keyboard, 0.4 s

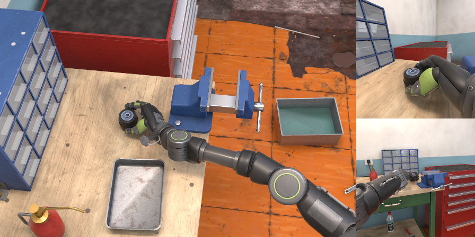R -173 1122 743, -78 60 19, 3 -26 96, 54, tips 16 13 114, 25 87 113, 6 80 114, -12 46 59, -25 44 54. Camera 2057, -2 83 55, 100 3 0

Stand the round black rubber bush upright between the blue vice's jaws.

> d18 r10 s23 q3 x15 ring 0 1 -3 little 0 0 -2
